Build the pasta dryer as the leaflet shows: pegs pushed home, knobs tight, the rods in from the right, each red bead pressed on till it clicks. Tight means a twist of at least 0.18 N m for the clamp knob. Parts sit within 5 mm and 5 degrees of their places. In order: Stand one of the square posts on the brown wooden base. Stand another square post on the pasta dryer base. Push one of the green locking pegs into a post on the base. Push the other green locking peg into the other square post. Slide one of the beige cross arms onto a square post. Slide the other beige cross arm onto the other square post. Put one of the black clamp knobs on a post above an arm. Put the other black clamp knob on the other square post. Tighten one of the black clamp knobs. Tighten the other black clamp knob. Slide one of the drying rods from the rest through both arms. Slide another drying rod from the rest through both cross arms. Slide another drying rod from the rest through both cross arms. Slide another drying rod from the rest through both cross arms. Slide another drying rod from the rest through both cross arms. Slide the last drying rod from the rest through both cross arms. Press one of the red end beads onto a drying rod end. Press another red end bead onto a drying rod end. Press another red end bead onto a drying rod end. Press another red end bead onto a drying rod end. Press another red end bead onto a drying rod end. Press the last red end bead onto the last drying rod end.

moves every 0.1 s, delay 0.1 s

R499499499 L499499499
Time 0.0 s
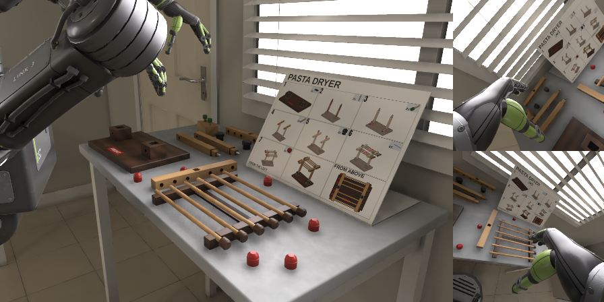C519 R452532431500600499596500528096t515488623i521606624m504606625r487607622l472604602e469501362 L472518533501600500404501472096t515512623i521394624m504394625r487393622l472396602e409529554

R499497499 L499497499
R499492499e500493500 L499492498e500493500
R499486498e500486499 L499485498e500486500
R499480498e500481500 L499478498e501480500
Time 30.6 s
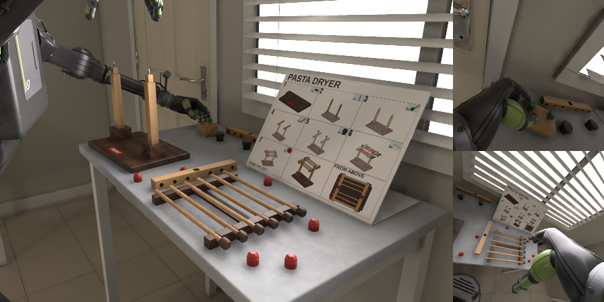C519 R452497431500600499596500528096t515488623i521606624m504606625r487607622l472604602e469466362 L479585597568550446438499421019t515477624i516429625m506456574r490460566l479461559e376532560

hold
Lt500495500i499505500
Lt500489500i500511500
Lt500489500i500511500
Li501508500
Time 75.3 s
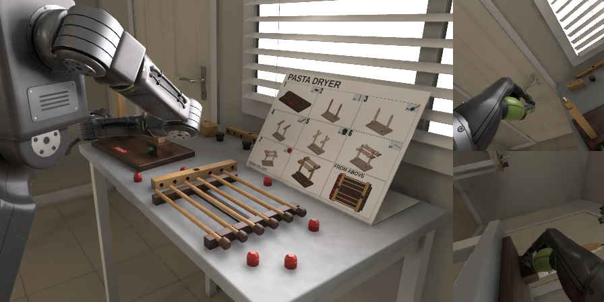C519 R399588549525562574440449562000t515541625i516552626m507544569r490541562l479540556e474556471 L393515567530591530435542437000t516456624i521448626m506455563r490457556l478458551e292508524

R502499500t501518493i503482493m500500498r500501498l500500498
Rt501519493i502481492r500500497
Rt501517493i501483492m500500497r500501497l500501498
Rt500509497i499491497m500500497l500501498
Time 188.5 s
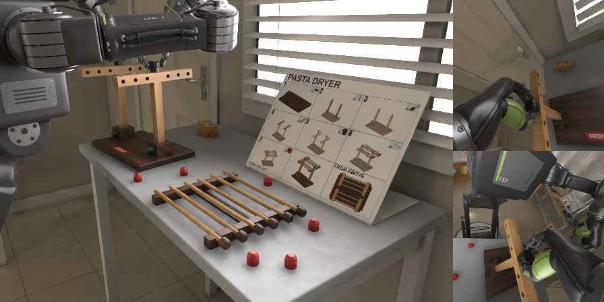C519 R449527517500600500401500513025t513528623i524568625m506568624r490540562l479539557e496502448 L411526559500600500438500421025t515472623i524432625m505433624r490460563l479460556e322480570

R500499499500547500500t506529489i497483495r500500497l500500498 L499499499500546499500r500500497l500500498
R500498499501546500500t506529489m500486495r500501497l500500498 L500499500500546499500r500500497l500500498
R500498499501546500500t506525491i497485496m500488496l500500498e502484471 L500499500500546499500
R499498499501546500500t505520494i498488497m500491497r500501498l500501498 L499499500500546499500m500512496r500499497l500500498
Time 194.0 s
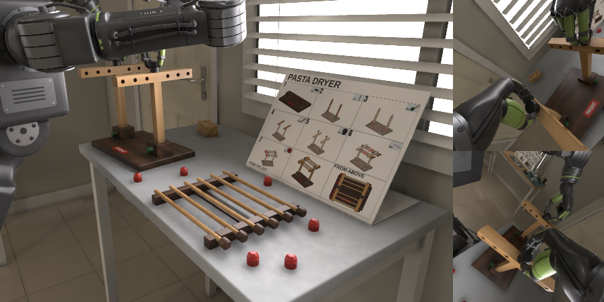C519 R449527517500600500433500574024t514528624i524567625m506567625r490540559l479540554e498497435 L411526559500600500402500480025t515474625i524434626m506434625r490460559l479460554e313488570

R499498499501547500500t504525491i498487496m500489496l500501498 L500499500500547500500t501479494r500499498l500499498
R499498499500546501500t504524492 L499499499500547500500t501480494i499511497m500509497
R499498499500546501500r500501499l500501499 L500499499499547499500r500499499l500499499e522510508
R499498500500547500500l500501499 L500499499500547499500r499499499l500499499
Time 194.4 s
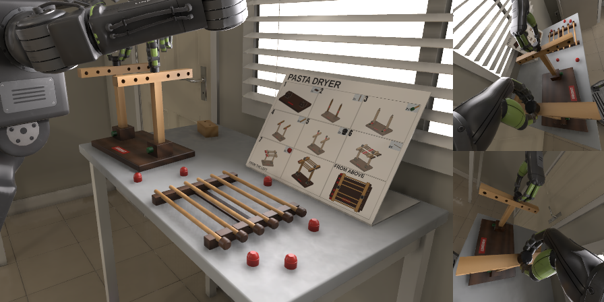C519 R449527517499600500495500600025t515527624i525567625m506567625r490541557l478541552e497488432 L411526559500600500412500547025t515474625i524434626m506434625r490459557l479459552e318494573

R499497500501537500500 L499499499500537499500
R499497499501518500500t504523492m499490496r499501499e495488509 L499499499500518500500
Lt501481495r500499499
Ri497488497r499501499
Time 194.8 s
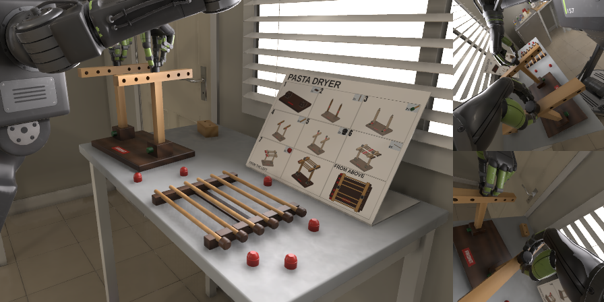C519 R449527517499600501529500596025t515527624i525567625m506567625r490542556l478542551e495482436 L411526559500600500433500574025t515474625i524434626m506434626r490458557l478459551e325496574

Rt504524492 Lr500498499
Ri498487496
hold
Rt502512497i499493498m500495498 Lt500490498i499505499m500505499
R499498499500499500500t499500500i499500500m500500501 L499499498500499500500t501500500i499500500m500501500r500501500
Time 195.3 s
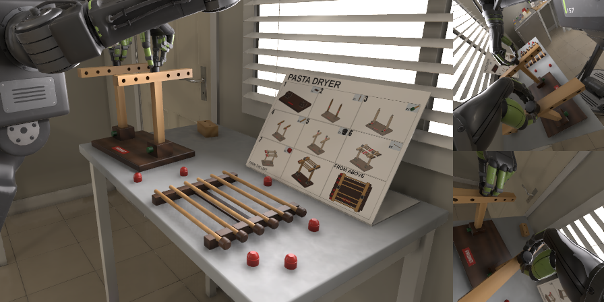C519 R449527517500600500528500596025t515527624i524568625m505567624r489542556l478542551e495482436 L411526559500600500432500574025t515474625i525434626m506434626r490457556l478459551e325496574

Rt500498500i499502500m500502500 Lt500502500i500498500m500498500
Rt500497500i500504500m500504500 L499499499t500504500i500496500m500496500
R500498499500490500500t500492500i500508500m500508500r500499502l500499501 L500499499500490500500t500508499i500491499m500490499r500501502l500501501e492496498
R500499499499472500500i500506500m501507500r501497503l500499503 L500499499500472500500t500506500i500493500r500503503l500501504
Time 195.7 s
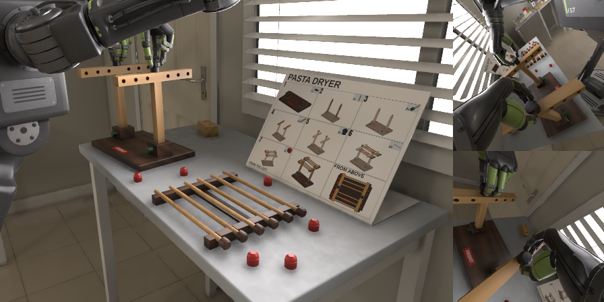C519 R448526517500600500526500597032t515524624i524571625m505570625r489542556l478542551e495483435 L411526559500600500431500572033t515478625i524430626m506431626r490458556l478459551e323495574

R500500498500459500500t500495500i500503500m501503500r500499506 L499498499501459500500t500503500m500496500r500501506l500501503
R500500497500455500500t500499500r500499504l501498505 L499498498501454500500r500501504l501501505
R500500498500454500500i500499500l501499503 L500499498500453500500t500499500i499501500r500500503l501501504e483486492
R500500499500454500500r500500502l500500503 L500499499500454500500r500500502l501501504
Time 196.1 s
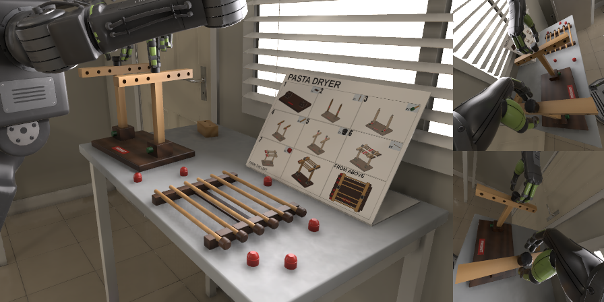C519 R448526516500600499467500594043t515518624i524576625m506575625r490540562l478539556e498493431 L411526559500600501402500519043t515483625i524424626m506424626r490460562l479460556e313491571

R500500500501453500500r500500502l500500502 L500499499500454499500r500500502l500500502
R500500500501453500500r500500502e499514526 L500499499500453499500r500500502
R500500499500453500500r500500502l501500501 L500498499500453500500r500500502l500500501
R499500498500453500500r500500502l501500501 L501498498500453500500r500500502e531473498
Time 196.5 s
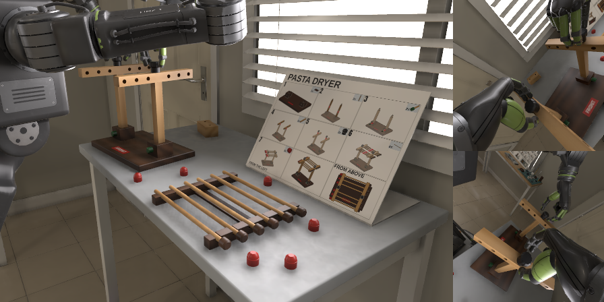C519 R449526517499600500414499551042t515518624i524575625m506575625r490540564l478539558e497499442 L411526559500600500412500452042t515482625i523425626m506425626r490460564l478461559e317483570

R499500498500453500500r500500502 L500499498500453500500
R499499499500453500500l500500501e486502542 L500499498500453501500
R499499499500464500500 L500499499500464501500
R499499499500483499500 L500499499500482500500
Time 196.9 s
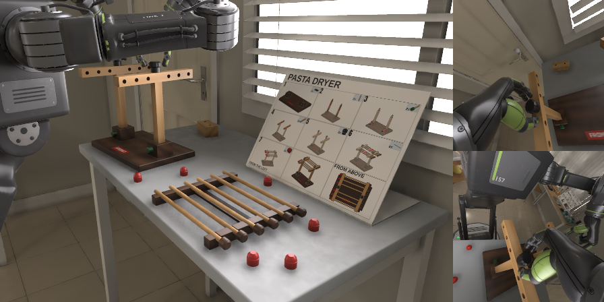C519 R448526517498600500401498485042t515518624i524575625m506575625r490540566l479539559e493501458 L411526559501600500462501408042t515482625i523425626m506425626r490460566l479461560e332473568

hold
hold
L499499498500500501500
hold
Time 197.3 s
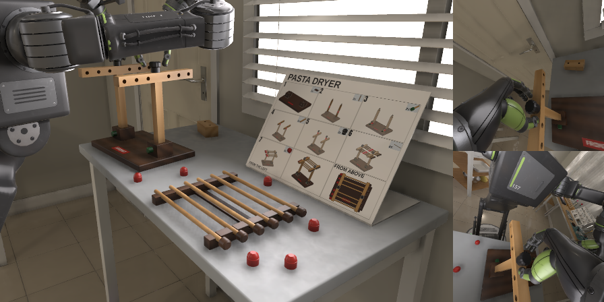C519 R448526517499600500403499477042t515518624i524575625m506575625r490540566l479539560e492501459 L411526559501600500470500404042t515482625i523425626m506425626r490460566l479461560e334472567

hold
L499499499
hold
R500500498
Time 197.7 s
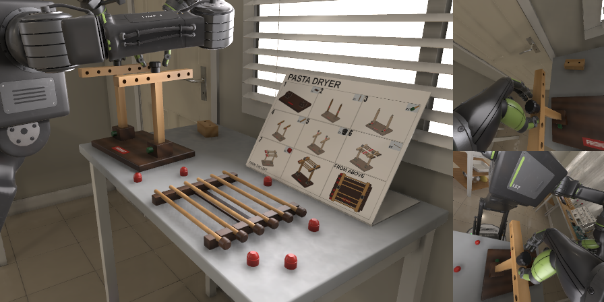C519 R449526517499600500403499478042t515518624i524575625m506575625r490540566l479539560e492501459 L411526559500600500471500404042t515482625i523425626m506425626r490460566l479461560e334472567

hold
hold
hold
Rt500512500i500488500m500489500 L500500499500501500500t500488500i500513500m500513500
R499500499500501500500
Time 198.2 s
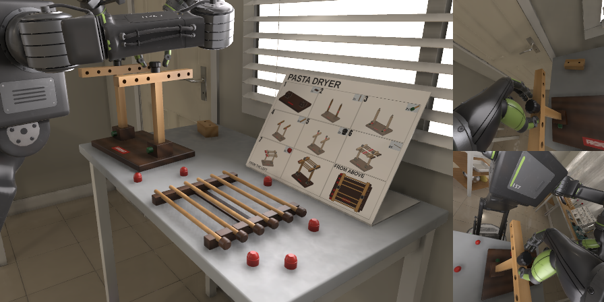C519 R449527517499600500403499478041t515518624i524575626m506575625r490540566l479539560e492501458 L411526559500600500470500405041t515482625i523426626m506425626r490460566l479461560e333472567

Rt500512500i500489500m500488500 L499500499500501500500t500488500i500509500m500509500
Rt501502499i500498499m500500499 Lt501494498i500504498m500503498
Rt502514496i499493498m500496498r500500498l500500499 Lt502481494i499510497m500508496r500499498l500500498
R500500499500503500500t503527491i498488496m499491495r500500497l500500497 L500500499500503500500t503471489i498516494m499514493r500500497l501500497
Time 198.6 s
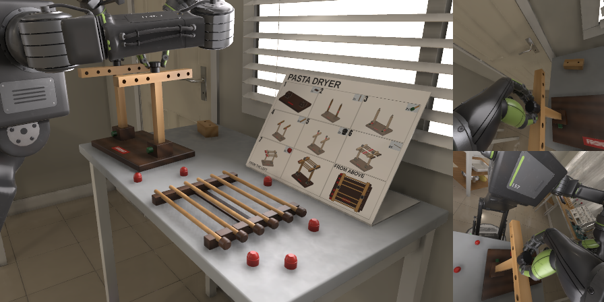C519 R449527517499600500402499478028t515524625i524567626m506567625r490540566l479539559e493501458 L411526559500600500469500405027t515476625i524434626m506434626r490460566l479461560e333473568

R500499499500517500500t504533487i497483494m499486494r500500497l501500497 L500499499500516500500t503467487i497517494m499515493r500500497e485505502
R499499499501531500500t504532488r500500497 L499499499500531500500i497518494m499516493r500500497l501499497
R499499498501539500500t504532488i497482494m500485494r500500497l501501498 L499498498500538499500t503468488r500500497
R499499498500541500500r500500497l501501498e509494466 L499498498500540499500i497519494r500500497l500500498
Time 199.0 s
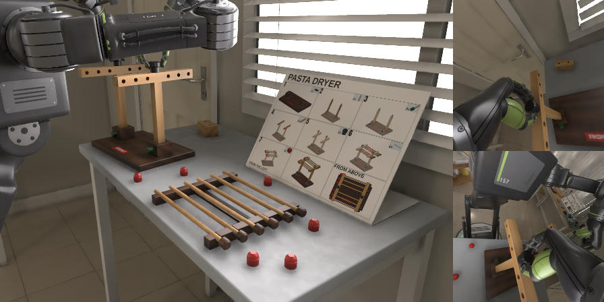C519 R449527517499600500400499510025t514527624i524566626m506566625r490540562l479540556e496501448 L411526559500600500441500419024t516474624i524434626m505435625r490460562l479460556e323478569

R499499499500541500500r500500497l500500498 L499499499500541499500r500500497l500500498
R500499500500542500500r500501497l500500498 L499499500500541499500
R500499499501542500500e502487472 L499499500500541500500t501468488m500514494r500499497l500499498e484516501
R500498499501540500500r500501498l500501498 L500499500500540500500
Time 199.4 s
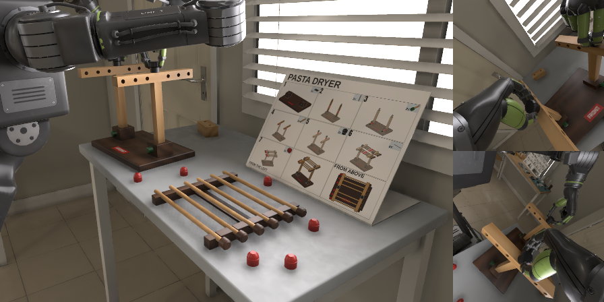C519 R449527517500600500425500566025t514527624i524566626m506566625r490540559l479540553e498496435 L411526559500600500406500467024t517474624i523434626m505436625r490460559l479460553e313487570

R499498499500533500500 L500498499500533499500
R499498499500525501500 L499499499500525499500t499469488i498518494m501513495r499499499l500499499
R499498499500522500500t507532487r500501499l500501499 L499499499500522499500
R499498499500521500500 L499499498500521500500t497470489r500499499l500499499
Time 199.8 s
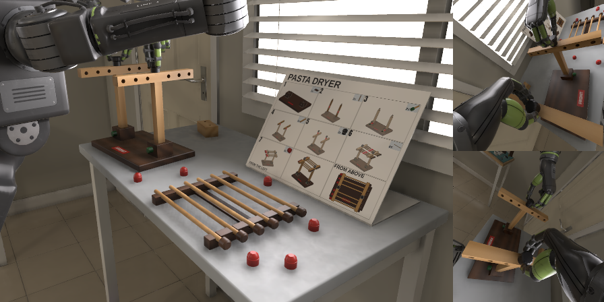C519 R449527517499600500462500592024t512526624i524566625m506567625r490541557l478541552e498492431 L411526560500600500401500512024t519474624i523433626m506436625r490458557l478459552e313491571

R499498499501521500500e497488499 L499499498500521500500
R499498499501521500500t509532488m499484494r499501499 L499499498500521500500t494471489m500512495r500499499
R499497499500521500500 L498499498500522500500e511501503
R499497499500521500500 L499499498501522500500
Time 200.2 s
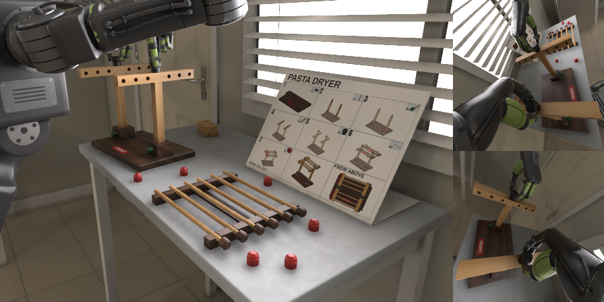C519 R449527517499600501492499600024t511526624i524565625m506567625r490542556l478542551e496487431 L411526559500600500409500541024t521474624i523433626m506437625r490458556l478458551e317493572

R499498499500521500500 L499499499501521500500t492471489m500511495
R499497499500520500500 L499499498500520500500
R499497499500513500500t511532488i498484495r500501500 L498499498500513500500t489471489i499518494m500510496
L498499498500506500500
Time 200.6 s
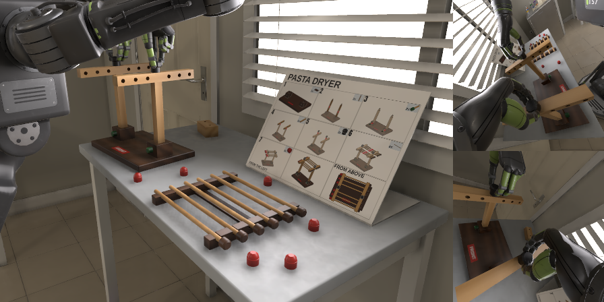C519 R449527517499600500521500598024t510527624i524565625m506567625r490542556l478542551e495483434 L411526559500600500424500565023t522474624i523433626m505437625r490457556l478458551e322494574

Rt513531489 Lt487471489
hold
L499499499500501500500t486471489
Rt514530489i496485495m499486494
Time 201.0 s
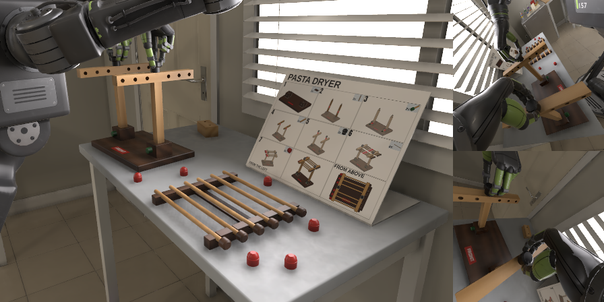C519 R449527517499600500522500598024t510526624i525564626m506566625r490543556l478542551e495483434 L411526559501600500425500566023t521474624i523433626m505437625r490457556l478458551e322494574

hold
Rt514529489
Rt511523493i498489496m500490496 Lt494479493i499513496m501507497
Rt503508499i499496499m500497499 Lt496493498i500505499m500502499
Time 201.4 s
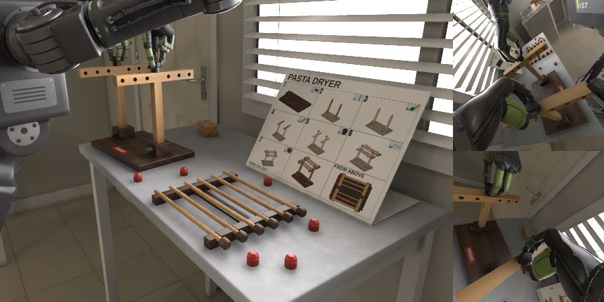C519 R449527517499600500522500598024t512526624i524565626m505566625r490543556l478542551e495483434 L411526559501600500425501566023t521474624i523433626m505437625r490457556l478458551e322494574

Rt499499500i500501500m500501500 Lt500501500i500499500m500499500
R499498499t500497500i500503500m500503500 Lt499503500i500497500m500497500
Rt501496499i500505500m500505500 Lt498505500i500495500m500495500
Rt503491500i500512500m500511500r500498503l501498502 Lt495510500i500490499m500486500r500500503l501502502
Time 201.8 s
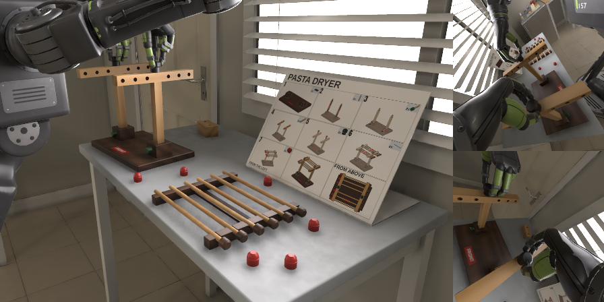C519 R449527517499600501522500597030t511523624i524568626m505569625r490543556l478542551e495483435 L411526559501600500426500567029t522476624i523430626m505435625r490457556l478458551e322494574

Rt503493500i499509500m501507500r500499503l500499503 Lt495507500i500493499m501489500r500501503l500501503
Rt502497500i499505499r500498507l501498505 Lt496503500i500497500m501494500r500502507l500502506
Rt501500500r500500504l500499503 Lt497500500i500501500r500501503l500501504
Rt501501500i500499500r500500502 Lt498499500r500500502
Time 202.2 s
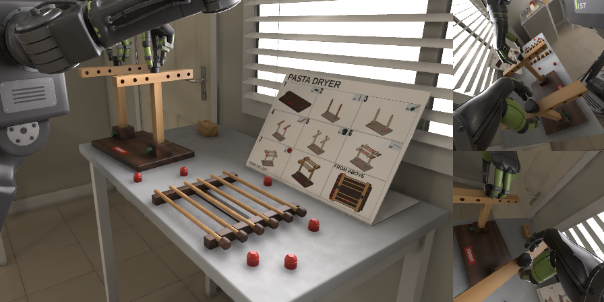C519 R449527517499600500523500597045t514516624i524577625m506577625r490541561l478540555e495483435 L411526559500600500426500567046t517484624i523422626m506423625r490459561l478460556e322494574

Rr500500502l500500502 Lr500500502l501500502
R499499499500497500500
R500499499500483500500r500500502 Lr500500502
R500498498500468500500r500500502l501500502e505513486 Lr500500502l500500501
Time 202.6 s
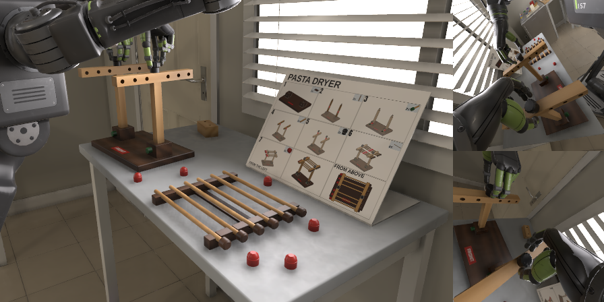C519 R448527517499600500518500598044t515517624i524576625m506577625r490541564l478539558e496485433 L411526559501600500426500567044t515483624i523423625m506424625r490459564l479461558e322494574

R501498498500461500500 Ll500500501
R501499498500462500500r500499501
R500500499501476500500 Lr500501501
hold
